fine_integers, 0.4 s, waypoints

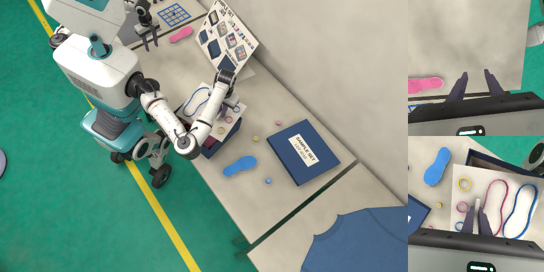R 210 -511 172, 0 0 -100, 5 100 0, 12. L 442 83 83, 0 0 -100, -94 35 0, 51. Base. Camera -374 -750 1214, 38 21 -90, 52 -86 1
20960,-51076,17205,-759,-31367,70,1151,44243,8302,8302,17936,-25747,53,5050,0,0,0

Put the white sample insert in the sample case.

17991,-49762,16276,-2688,-31294,-29,48,44223,8304,8218,17932,-25748,48,5050,-2,-1,-4
